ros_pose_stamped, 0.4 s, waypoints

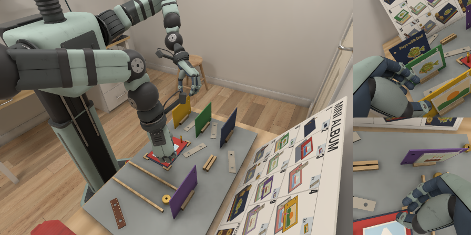R 501 -125 94, -9 54 -84, 46 -72 -51, 12, tips 13 27 104, 17 51 105, 4 51 105, -11 52 102. L 441 132 124, -4 -42 -91, -99 16 -3, 30, tips 12 -18 104, 18 -61 106, 4 -61 106, -11 -61 102. Base. Camera 709 -464 534, -37 68 -63, 91 42 -8
right_pose: {position: {x: 0.5008, y: -0.1245, z: 0.0943}, orientation: {x: -0.928, y: -0.240, z: -0.022, w: 0.283}}
right_gripper: {position: 0.0117}
right_thumb: {thumb_x: 0.0129, thumb_y: 0.0271, thumb_z: 0.1043}
right_index: {index_x: 0.0175, index_y: 0.0515, index_z: 0.1054}
right_middle: {middle_x: 0.0039, middle_y: 0.0514, middle_z: 0.1052}
right_ring: {ring_x: -0.0107, ring_y: 0.0518, ring_z: 0.1020}
left_pose: {position: {x: 0.4409, y: 0.1322, z: 0.1239}, orientation: {x: 0.629, y: -0.747, z: 0.151, w: 0.156}}
left_gripper: {position: 0.0300}
left_thumb: {thumb_x: 0.0124, thumb_y: -0.0180, thumb_z: 0.1044}
left_index: {index_x: 0.0182, index_y: -0.0607, index_z: 0.1057}
left_middle: {middle_x: 0.0035, middle_y: -0.0606, middle_z: 0.1056}
left_ring: {ring_x: -0.0110, ring_y: -0.0608, ring_z: 0.1020}
base: {forward: 0.0000, left: 0.0000, turn_left: 0.000}

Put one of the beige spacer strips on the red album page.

right_pose: {position: {x: 0.5646, y: -0.0962, z: 0.1036}, orientation: {x: -0.850, y: -0.495, z: -0.018, w: 0.180}}
right_gripper: {position: 0.0120}
right_thumb: {thumb_x: 0.0130, thumb_y: 0.0270, thumb_z: 0.1043}
right_index: {index_x: 0.0184, index_y: 0.0510, index_z: 0.1054}
right_middle: {middle_x: 0.0039, middle_y: 0.0515, middle_z: 0.1052}
right_ring: {ring_x: -0.0107, ring_y: 0.0519, ring_z: 0.1020}
left_pose: {position: {x: 0.4411, y: 0.1315, z: 0.1239}, orientation: {x: 0.629, y: -0.747, z: 0.150, w: 0.156}}
left_thumb: {thumb_x: 0.0126, thumb_y: -0.0184, thumb_z: 0.1044}
left_index: {index_x: 0.0181, index_y: -0.0603, index_z: 0.1057}
left_middle: {middle_x: 0.0036, middle_y: -0.0600, middle_z: 0.1056}
left_ring: {ring_x: -0.0109, ring_y: -0.0606, ring_z: 0.1019}
base: {forward: -0.0001, left: -0.0002, turn_left: 0.000}
